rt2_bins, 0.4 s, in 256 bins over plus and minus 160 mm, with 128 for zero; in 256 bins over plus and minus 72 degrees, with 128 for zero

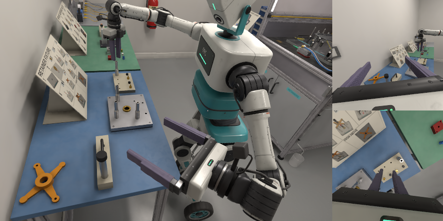R 535 -322 183, 0 0 -100, -57 -82 0, 34. L 396 435 344, 73 -68 -7, -68 -73 2, 128. Base. Camera 446 761 709, -17 -75 -64, -99 13 11

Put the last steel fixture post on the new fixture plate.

0 131 89 122 128 127 157 187 128 128 128 128 128 128 0 128 128 128
